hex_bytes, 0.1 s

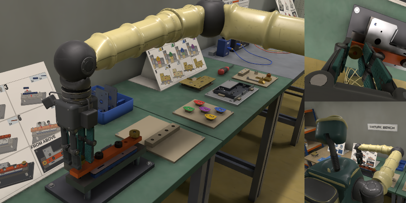R -148 461 673, -1 100 -1, 60 1 80, 26. Camera 594, 2 42 91, 100 -5 0

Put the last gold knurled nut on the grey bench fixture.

7F17FC800800800800FF7
